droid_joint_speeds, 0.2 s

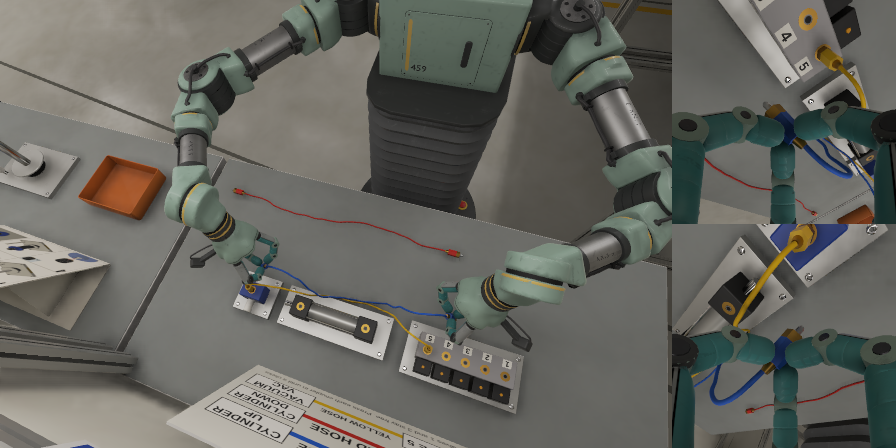R joints 86 43 -84 73 -108 94 -17, 609 -259 143, 9 32 -94, -95 -27 -18, 11, tips 0 -16 133, 9 5 131, -11 8 133. L joints 77 36 -70 88 113 -100 -103, 592 155 143, 16 -29 -94, 98 -2 18, 10, tips 0 17 133, 8 -4 130, -11 -8 133. Torso joints 402. Base. Camera 762 56 883, -36 -23 -90, -33 94 -11

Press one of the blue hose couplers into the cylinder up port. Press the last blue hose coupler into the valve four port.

[-0.35, -0.17, 0.42, -0.20, 0.37, -0.41, 0.19, 1.00, 0.000, 0.000, 0.000, 0.000, 0.000, 0.000, 0.006, -0.001, -0.001, -0.37, 0.11, 0.43, -0.23, -0.22, 0.62, -0.50, 1.00, 0.000, 0.000, -0.005, 0.006, 0.003, 0.002, 0.003, 0.004, -0.006, 0.000, 0.000, 0.000, 0.00]
